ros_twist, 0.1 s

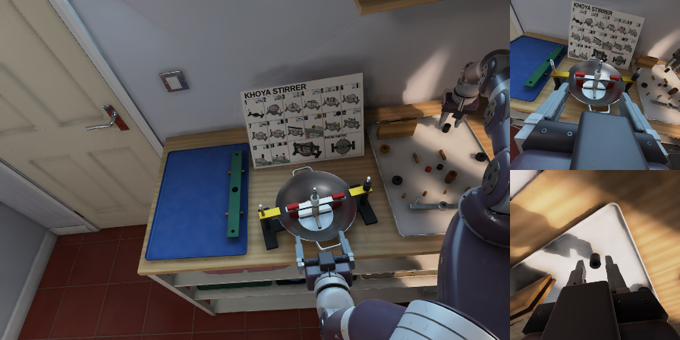R 7 -742 49, 0 -7 -100, -100 6 -1, 38. L 380 -131 228, 29 -87 -40, -95 -32 0, 94. Base. Camera 338 150 937, 29 -52 -80, -95 -27 -18

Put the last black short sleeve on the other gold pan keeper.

right_twist: {linear: {x: -0.005, y: -0.001, z: -0.052}, angular: {x: 0.00, y: 0.00, z: 0.00}}
right_gripper: {position: 0.038}
left_twist: {linear: {x: 0.000, y: 0.000, z: 0.000}, angular: {x: 0.00, y: 0.00, z: 0.00}}
left_gripper: {position: 0.094}
cmd_vel: {linear: {x: 0.000, y: 0.000}, angular: {z: 0.00}}
